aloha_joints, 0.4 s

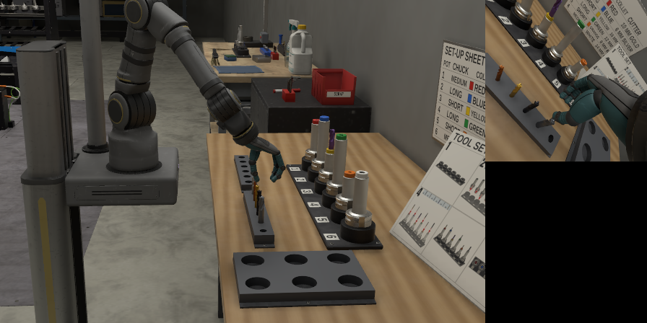R joints 48 8 7 129 60 32 -98, 395 -177 140, 1 1 -100, 99 13 1, 28, tips 13 19 104, 20 60 106, 5 59 105. Torso joints 573. Base. Camera 211 -1543 616, 9 95 -30, 100 -9 2
[0.841, 0.138, 0.118, 2.245, 1.039, 0.550, -1.717, 0.34, 0.013, 0.019, 0.104, 0.020, 0.060, 0.106, 0.005, 0.059, 0.105, 0.573, 0.000, 0.000, 0.000]

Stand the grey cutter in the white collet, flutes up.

[0.891, 0.224, 0.098, 2.231, 1.111, 0.549, -1.871, 0.35, 0.013, 0.019, 0.104, 0.020, 0.060, 0.106, 0.005, 0.059, 0.105, 0.573, 0.000, 0.000, 0.000]
